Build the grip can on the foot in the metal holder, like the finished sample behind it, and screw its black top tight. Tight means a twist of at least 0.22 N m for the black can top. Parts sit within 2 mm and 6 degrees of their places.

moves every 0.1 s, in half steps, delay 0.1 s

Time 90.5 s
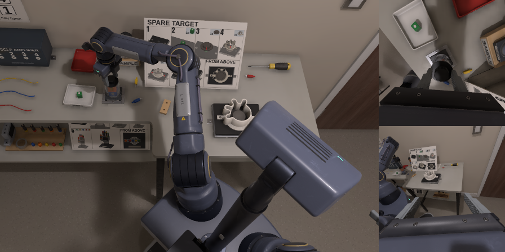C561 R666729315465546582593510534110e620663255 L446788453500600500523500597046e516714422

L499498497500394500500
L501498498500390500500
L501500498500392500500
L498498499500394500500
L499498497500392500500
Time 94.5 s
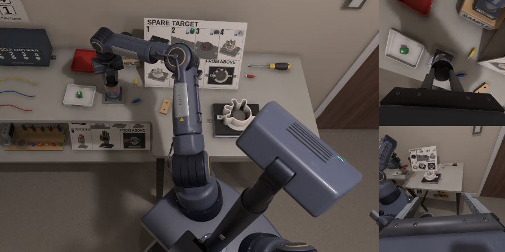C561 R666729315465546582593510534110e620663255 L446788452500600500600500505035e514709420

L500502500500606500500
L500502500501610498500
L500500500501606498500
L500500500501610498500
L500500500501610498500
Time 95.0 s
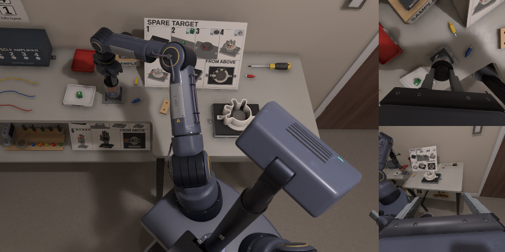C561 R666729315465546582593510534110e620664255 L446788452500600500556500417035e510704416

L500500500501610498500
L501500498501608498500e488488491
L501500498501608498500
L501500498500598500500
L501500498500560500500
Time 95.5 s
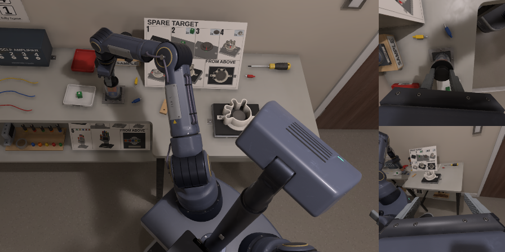C561 R666729315465546582593510534110e620663255 L446788453500600500470500405035e507700413

L501500498500522500500
hold
hold
L501500498500500500515
L501500498500500500511
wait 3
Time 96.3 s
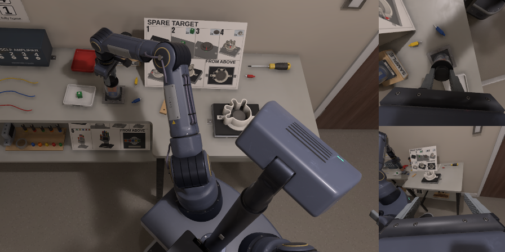C561 R666729315465546582593510534110e620663255 L446789453500600500461500408050e506699413

hold
L499498497500476500500
L499498497500432500500
L501498498500404500500
L500498500500392500500
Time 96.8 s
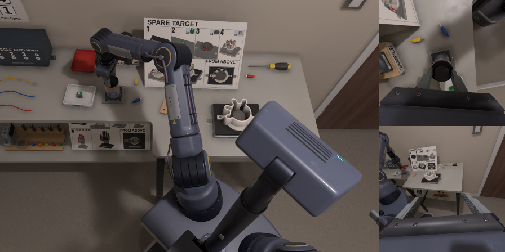C561 R666729315465546582593510534110e620663255 L446789453500600500494500400046e508701415

L498498499500392500500
L499498497500394500500
L501498498500394500500
L501498498500390500500
L499498497502392501500
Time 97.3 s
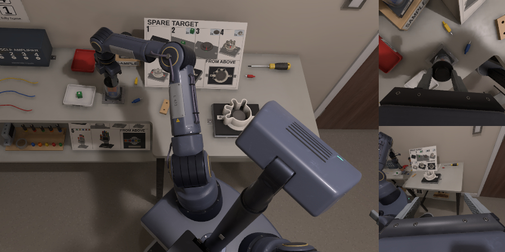C561 R666729315465546582593510534110e620663255 L446789453500600499588499452046e512706418

L499498497502394501500
L501498498500390500500
L501498498500394500500
L499500497500392500500
L499500497500392500500
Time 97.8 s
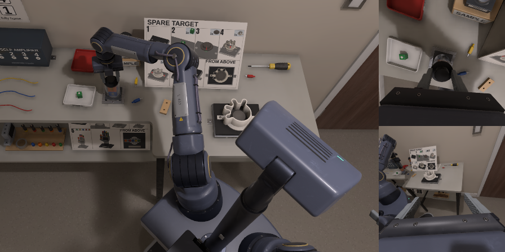C561 R666729315465546582593510534110e620663255 L447788453500600500591500541046e515711420

L499498497500394500500
L499498497500392500500e509524510
L499498497500394500500
L501500498500392500500
L501498498500392500500
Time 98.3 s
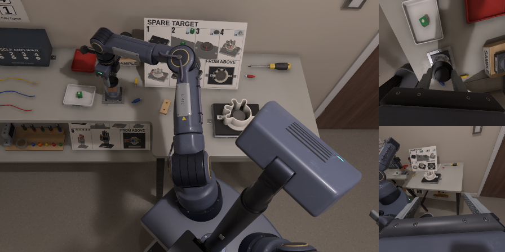C561 R666729315465546582593510534110e620663255 L446788453500600500512500599046e517716423

L501498496500394500500
L499496497500392500500
L499498497500392500500
L500498496500392500500
L499498497500392500500e504520506
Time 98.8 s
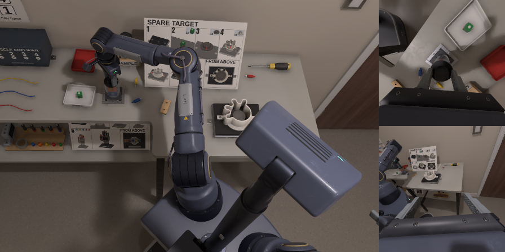C561 R666729315465546582593510534110e620663255 L446788453500600500421500562046e518720424

L499498497500394500500
L501500498500394500500
L501498498500392500500
L501498498500392500500
L499498497500418500500
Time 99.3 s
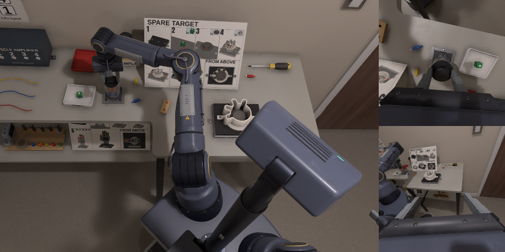C561 R666729315465546582593510534110e620663255 L446788453500600499406500465046e519724425

L499498497501460498500
hold
hold
L501498498500500500483
hold
hold
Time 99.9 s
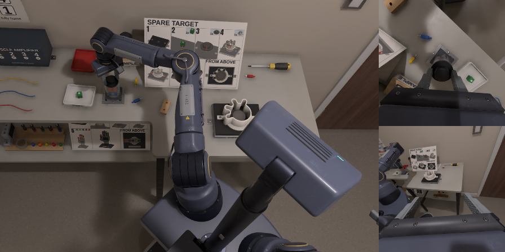C561 R666729315465546582593510534110e620663255 L446788453501600500420500440046e519724425

hold
hold
hold
L499500497502524501500
L499500497502564501500e502502501
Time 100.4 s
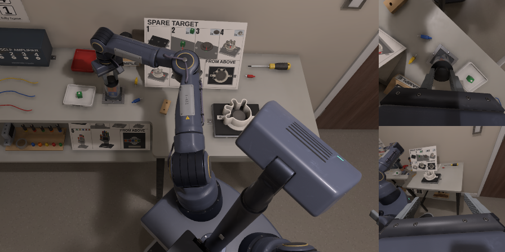C561 R666729315465546582593510534110e620663255 L446788453500600500416500446035e519724425

L501502498500592500500
L501502498500602500500
L499502497500602500500
L499502497500602500500
L499502497500602500500
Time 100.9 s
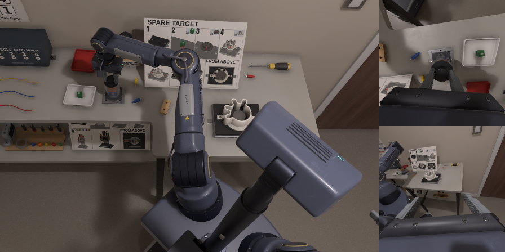C561 R666729315465546582593510534110e620663255 L446788453500600500410500544035e518722424

L499502497500602500500
L499502497500604500500
L499502497500602500500
L499502497500602500500e497492497
L499502497500602500500
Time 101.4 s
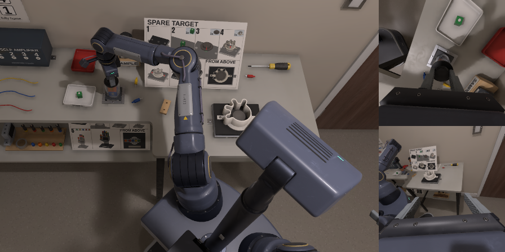C561 R666729315465546582593511534110e620664255 L446788453500600500486500599035e517718423

L498502499500602500500
L498502499500600500500
L498502499500602500500
L498502499500602500500
L498504499500602500500
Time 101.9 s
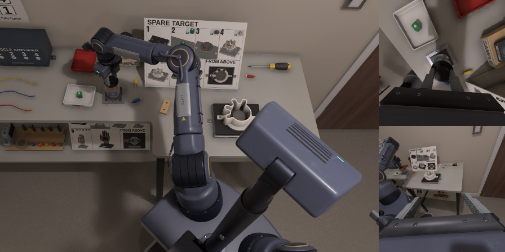C561 R666729315465546582593510534110e620664255 L447788453500600500566500575035e516713421

L498504499500604500500
L498502499500602500500
L498502499500600500500e493488495
L500504500501600498500
L500504500500604500500
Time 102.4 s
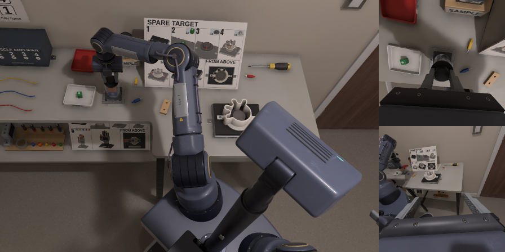C561 R666729315465546582593510534110e620663255 L446789452500600500599500488035e513709419

L500504500500604500500
L498504499501600498500
L498506499501602498500
L500506500500602500500
L499504497500582500504
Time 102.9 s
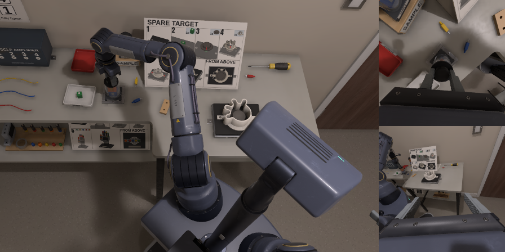C561 R666729315465546582593511534110e620663255 L446789453500600500540500408036e510704416

L498502499500538500500
L498502499500510500500
hold
hold
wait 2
L498502499500528500500
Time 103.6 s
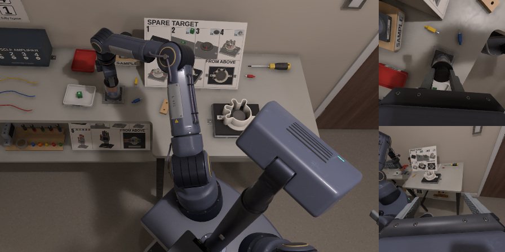C561 R666729315465546582593510534110e620663255 L446789453500600500528500404036e509703416

L498502499500550500500
L498502499500536500500
L498502499500514500500
L498502499500504500500
hold
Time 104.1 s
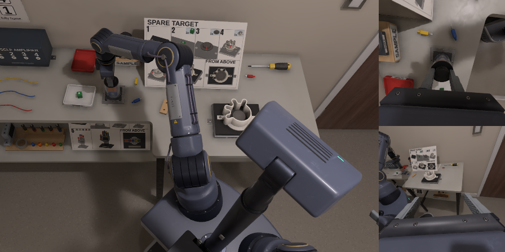C561 R666729315465546582593510534110e620663255 L446789453500600500506500400035e508702415

L501502498500500500514
L501502498500500500511
hold
hold
L499502497500494500500
L499500497500460500500
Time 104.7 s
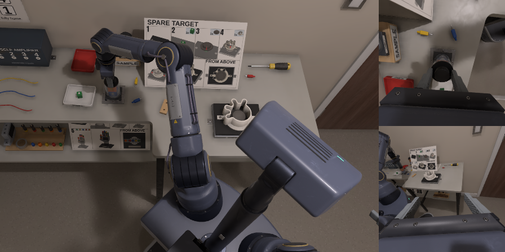C561 R666729315465546582593510534110e620663255 L446789453500600500506500400046e508702415

L499500497500426500500
L499498497500412500500
L501498498500408500500
L498498499500408500500
L499498497500414500500e513520511
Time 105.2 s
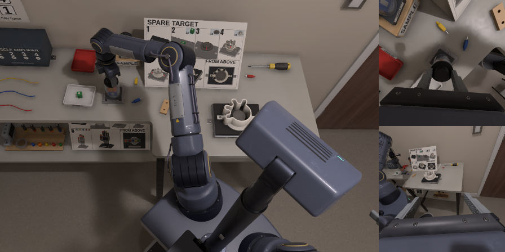C561 R666729315465546582593510534110e620663255 L446789453500600500571500430046e511705417

L499498497500448500500
hold
hold
L501498498502500501483
hold
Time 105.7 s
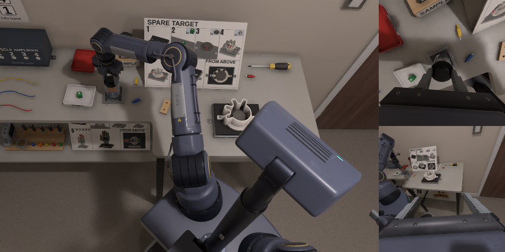C561 R666729315465546582593510534110e620664255 L446789452500600500590500456046e512707418

hold
L499498497
hold
hold
L499498497500508500494
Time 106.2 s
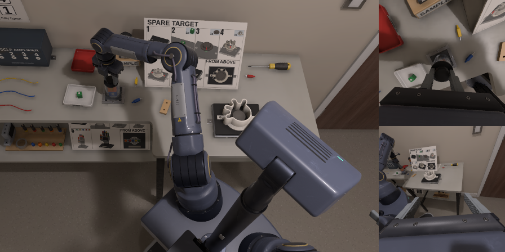C561 R666729315465546582593510534110e620664255 L446789453500600500590500456035e512707418

L499500497500540500500
L499500497500574500500
L499502497500590500500
L498502499500584500500
L500502500500556500500
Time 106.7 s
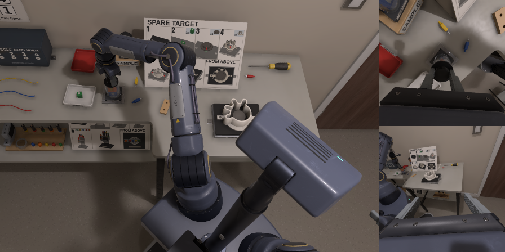C561 R666729315465546582593510534110e620663255 L446789452500600500544500410036e510704416

hold
L500502500500506500500
hold
L500502500500502500515
L500502500500502500511
hold
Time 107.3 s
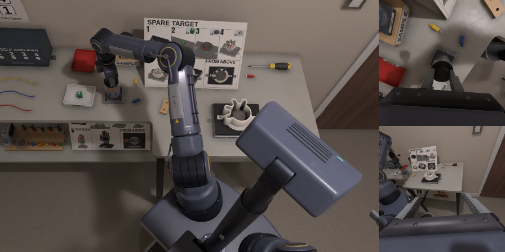C561 R666729315465546582593510534110e620664255 L446789453500600500540500408043e510704416

L499502497
L499502497500494500500
L499500497500460500500
L499498497500426500500
L501496498500410500500
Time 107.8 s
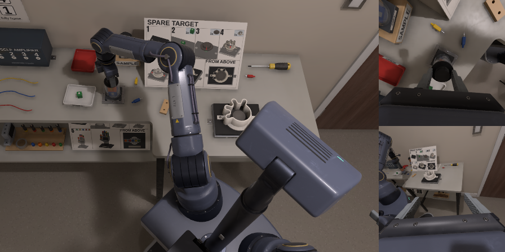C561 R666729315465546582593510534110e620664255 L446789453500600500563500423046e511705417

L501496498500406500500
L499496497500408500500
L501498498500416500500
L501498498500448500500
L501498498500482500500
